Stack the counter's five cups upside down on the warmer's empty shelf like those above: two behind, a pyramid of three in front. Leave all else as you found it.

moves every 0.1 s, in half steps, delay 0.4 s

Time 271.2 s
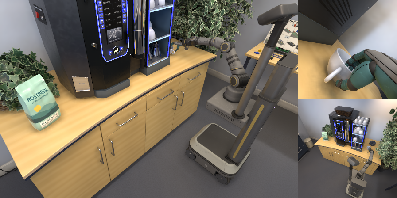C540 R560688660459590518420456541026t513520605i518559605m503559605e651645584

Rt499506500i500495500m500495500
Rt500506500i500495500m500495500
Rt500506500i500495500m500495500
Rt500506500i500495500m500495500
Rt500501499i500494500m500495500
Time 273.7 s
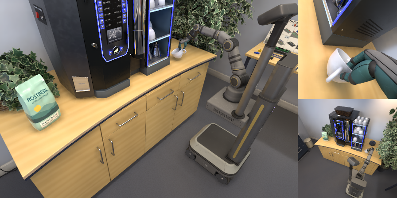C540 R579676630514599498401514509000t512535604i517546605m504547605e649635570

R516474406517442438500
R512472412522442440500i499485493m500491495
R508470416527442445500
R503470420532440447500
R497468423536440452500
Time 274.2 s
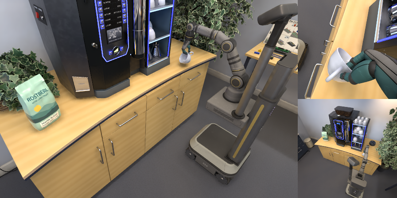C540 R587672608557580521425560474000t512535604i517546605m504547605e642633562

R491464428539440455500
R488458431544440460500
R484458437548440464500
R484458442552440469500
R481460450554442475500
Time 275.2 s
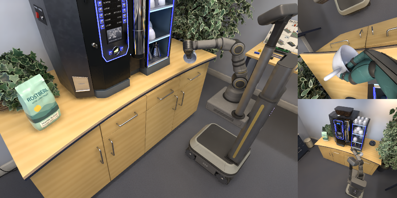C540 R583653578523492597499600508000t513535604i516546605m504545604e647625539

R443438494564446507500
R438436503565448514500
R431434512566450517500
R422432520567454524500
R415434530564458527500
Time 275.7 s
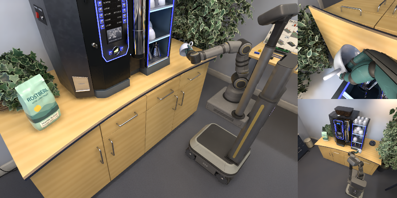C540 R571639573484446582486584552000t513534604i516546605m504545604e654622535

R413436540562464532500
R420442541555474531500
R431452538544484527500m500495498
R453464527531492517500
R477480518517496510500
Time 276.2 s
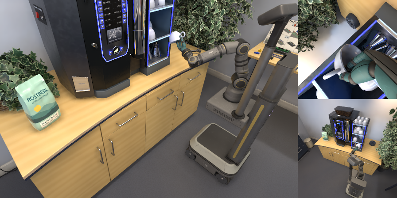C540 R552623577479410539451544575000t513534605i516545605m504545604e648624538

R494490511
hold
hold
hold
Rt501521491
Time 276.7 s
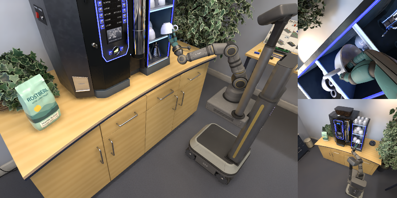C540 R543617581487403521443525578000t513534605i516545605m503545605e637630543

hold
R504498505
hold
hold
hold
hold
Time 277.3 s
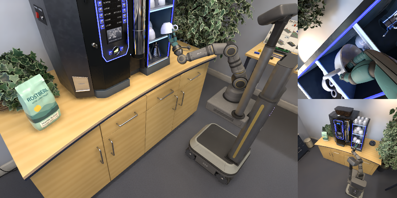C540 R543617581487403521443525578000t513534605i516545605m503545605e637630543

R492510521495500498500
R479522542491500493500
R469534559485502489500
R468538562484500487500
R477538547482500488500
R487536530485500489500
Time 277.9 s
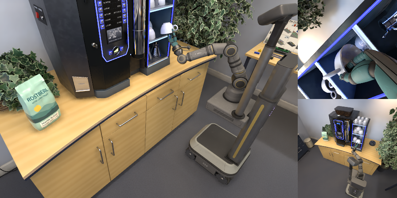C540 R542619584486404524443528577000t513534605i516545605m503545605e636631544

R496536515485500489500
R496538510485500489500
R497528508t500521490m500496497
hold
hold
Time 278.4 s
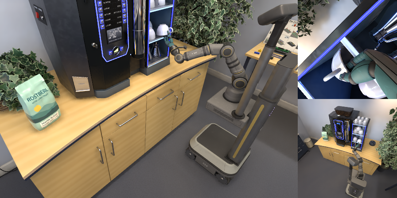C540 R537628593477409535447542573000t513534605i516545605m503544605e633633546

hold
R500500504
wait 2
Rt501519492i500484493
Rt500512496i501490496m500497498
Rt500502499i499498499m500499499
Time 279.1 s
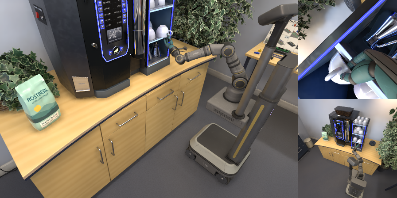C540 R537631593474412539448547571000t512535604i516546605m503545605e634632546

Rt499500500i498501500m500501500
Rt500499500i499501500m500502500
Rt500499500i499502500m500503500
Rt500498500i499503500m500504500
Rt500493500i499507500m500509500
R498502505t500492499i501505500m500510500
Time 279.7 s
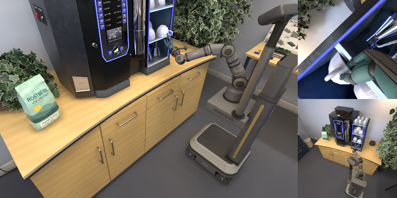C540 R537631593474412539448547571002t512532605i517548606m503546605e634632546

Rt500494499m500511500
Rt500498500i501500500m500511501
Ri501500500m500512502
Rm500512502
R498512510t501500500m500513503
R499532509500502500500m500513503
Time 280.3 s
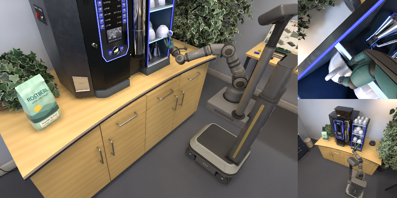C540 R537630593474412540448547571014t512525604i517554606m504549603e634632545

R504548505m500513503
R512550493m500513503
R523538477496500502500
R538516462489496509500m499501501
R547496458473494518500m500493499
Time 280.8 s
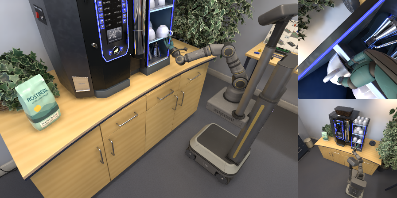C540 R537634593474412540448548571016t513525604i518554606m504552604e634632546

R545482463452490531500m500491499
R538472471437488540500
R532466478426484545500
R526462480422484546500
R516460482423482548500
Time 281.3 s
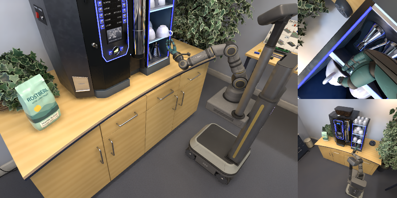C540 R545638586481417553441553561018t513525604i518554606m504557606e640628542

R503458486424482550500
R491458493424480552500
R483456496424480552500
R481456497426478551500
R481454497428478550500
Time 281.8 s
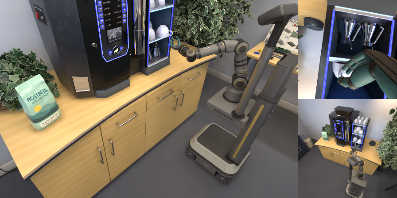C540 R550631581495457590416551519017t513525604i518554606m504554606e652623538

R483456501430480550500
R485460504436482545500
R489468505448486535500
R493478505465490526500
R497488503482494514500
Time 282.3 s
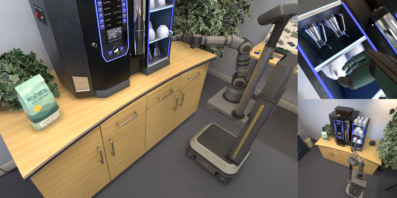C540 R545621580484516597402509482017t513525604i518554606m504554606e656622538

hold
hold
hold
hold
hold
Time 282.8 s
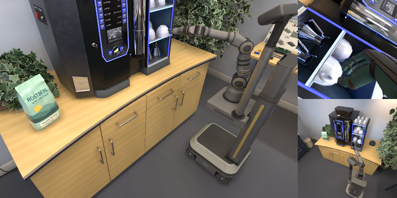C540 R544617580474532591403490476017t513525604i518554606m504554606e658622538

R498502501
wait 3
R484500518t500498500i500502500m500502500
R467500534t500493500i500507500m500507500
R452500546t500492500i500508500m500508500
R449500548
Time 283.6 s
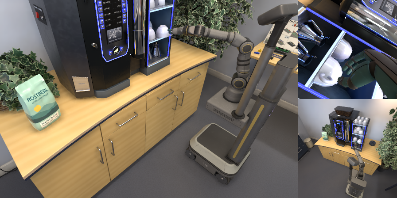C540 R544617580474532591403490476017t513525604i518554606m504554606e658622538

R451498549
R455498547
R461498547t500499500
R466498543
R471500543500500500500
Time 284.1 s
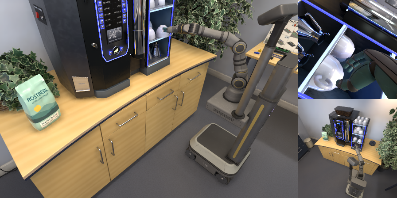C540 R534617588475533591403490476032t513517604i518562606m504562606e646626544

R473500540
R483500527
R494500511
R511498489
R525496472
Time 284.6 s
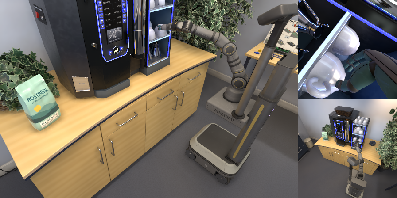C540 R525617598475533591403491476034t513516604i518562606m504562606e635633550

R543494449
R555494431
R565492424
R564490427
R555490440
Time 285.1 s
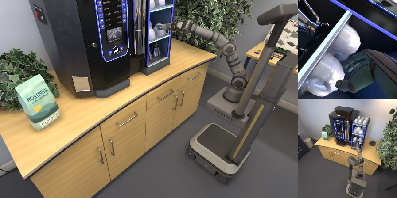C540 R528617594474532591403490476034t513516604i518562606m504562606e639629548

R541492454
R523494473
hold
hold
R502500504
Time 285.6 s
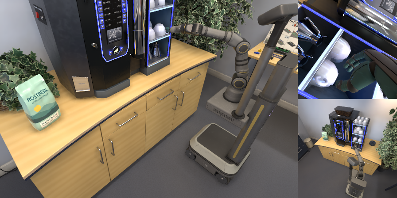C540 R541615579474532591403490476034t513516604i518562606m504562606e655622539

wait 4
R501498502
hold
hold
R501498502
hold
hold
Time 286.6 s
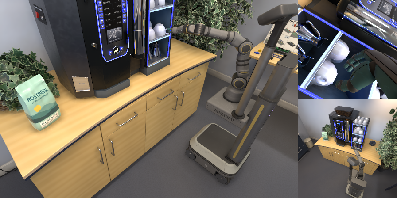C540 R543615577474533591403490476034t513516604i518562606m504562606e656622539

hold
R514508487
R531518471
R549524451
R559526440
R566532435
R568534436
R558530447
R544522460
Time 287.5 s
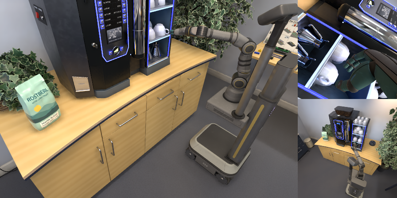C540 R550618570474532591403490476034t513516604i518562606m504562606e665621534

R524512479
R509506492
hold
hold
hold
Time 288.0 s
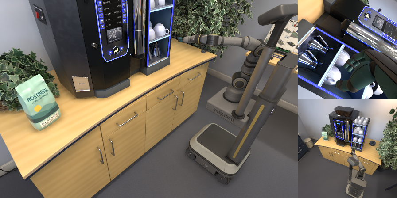C540 R562624559474532591403490476034t513516604i518562606m504562606e678621529

hold
B500503500
B500509499
B500515498
B500521498
B500528498
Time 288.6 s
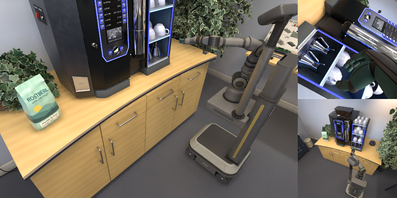C540 R562625558474533591403490476034t513516604i518562606m504562606e677621529

B499534497
B499539496
B500544495
B500549495
B500554495
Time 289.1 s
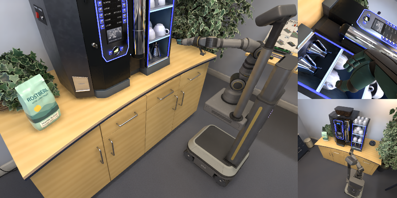C540 R555625551475533591403490477034t513516604i518562606m504562606e669621520

B500559494
B500563494
B500566493
B500568493
B500570493
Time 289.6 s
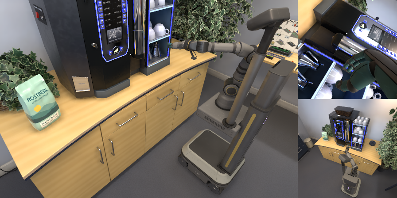C540 R537625535477533592403490479034t513516604i518562606m504562606e649621501

B500573493
B500574493
B500575492
B500575492
B500574493
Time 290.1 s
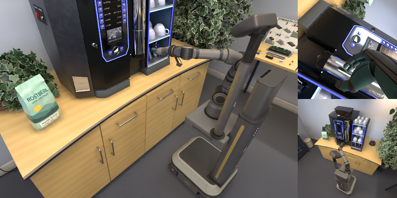C540 R511625514479533592402490481034t513516604i518562606m504562606e622621476

B500573493
B500572493
B499570493
B499568493
B500565493
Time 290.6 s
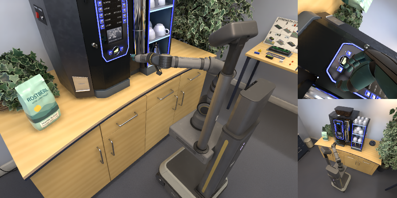C540 R480625488482533593402490484034t513516604i518562606m504562606e592621450

B500561494
B500557494
R503498503 B500552495
B500548495
B500543496
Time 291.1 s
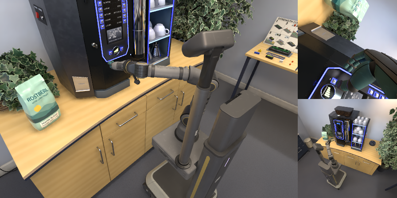C540 R453625468484533593401491487034t513516604i518562606m504562606e565621428

B500537496
B500531497
B500525498
B500519498
B500513498
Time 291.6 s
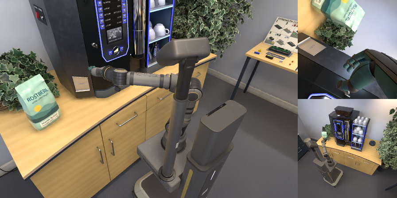C540 R436625456486533593401490488034t513516604i518562606m504562606e546621412

B500507499
hold
hold
hold
hold
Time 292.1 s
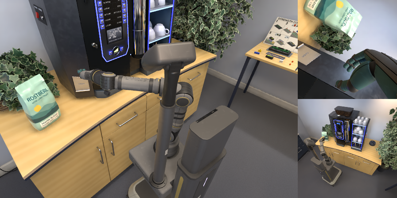C540 R428625450487533594401490489034t513516604i518562606m504562606e539621407

R474506511499496503500
R447514523497492508500
R422534536496488510500
R412552544498488510500
R407564553498488510500
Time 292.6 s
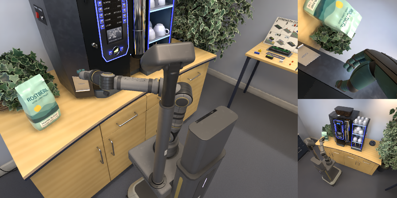C540 R427625450486533594401490489034t513516604i518562606m504562606e538621407

R405568558499490507500
R408572559499490507500
R409580556499492507500
R410584558499492507500
R408586559498492505500
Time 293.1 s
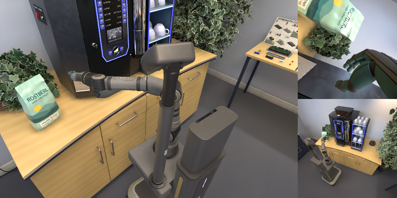C540 R407636460476534591403483481034t513516604i518562606m504562606e522621416

R409582556500492504500
R411580551500494504500
R414580552500494504500
R418584557500494504500
R417588560501494506500
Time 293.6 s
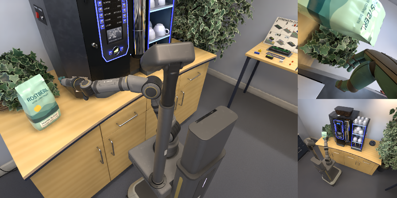C540 R387653471470534589405479477034t513516604i518562606m504562606e502629428

R419588559501494506500
R427574548500494504500
R440556537
R463530520
hold
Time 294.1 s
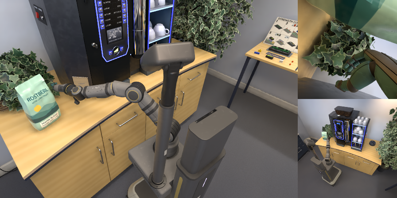C540 R367672483466534588407476473034t513516604i518562606m504562606e483649438

hold
hold
hold
hold
hold
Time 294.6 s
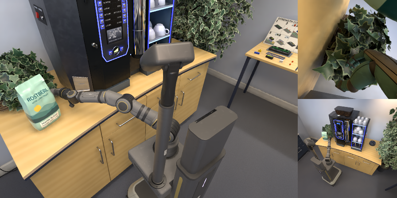C540 R357682489464534587408475471034t513516604i518562606m504562606e475664438

hold
R501500502e500496500
Re499490503
Re499482503
Re499478503
Re497476503
Re497474503
Re495472504
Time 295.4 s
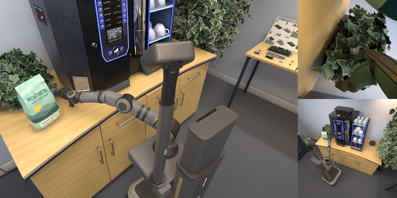C540 R357682489463533587408475471034t513516604i518562606m504562606e475662439

Re495472504
Re495472504
Re495476504
Re497478503
R503498501e496482502
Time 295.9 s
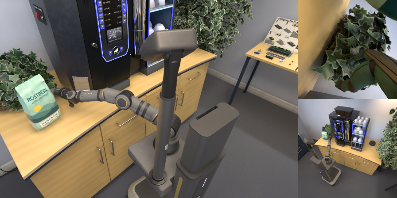C540 R357682489464533587408475471034t513516604i518562606m504562606e474656440

Re498486501
Re498490501
hold
hold
hold
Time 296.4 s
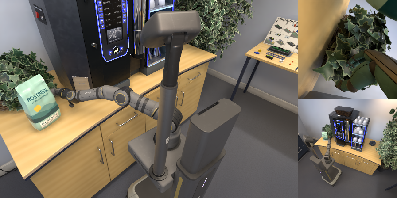C540 R357682489463534587408474471034t513516604i518562606m504562606e473651440

hold
R503496501
R508496503 B501502501
R517496508 B502505502
R523498512 B504508502
R528500514498502501500 B505510503
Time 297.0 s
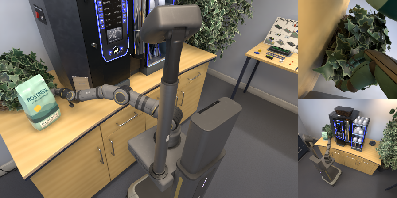C540 R357682489463533587408475471034t513516604i518562606m504562606e473650440

R533500516 B506512504
R538498517500502500500 B506513504
R540498518500502500500 B506513504
R540498518500502500500 B506513504
R538498518 B506513504
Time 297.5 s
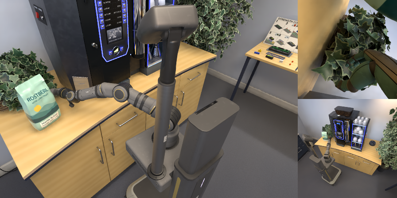C540 R356682489463534587408474471034t513516604i518562606m504562606e471645442

R533498516500502500500 B505511503
R527498512 B504509503
R522498510 B503507502
R513498505
hold
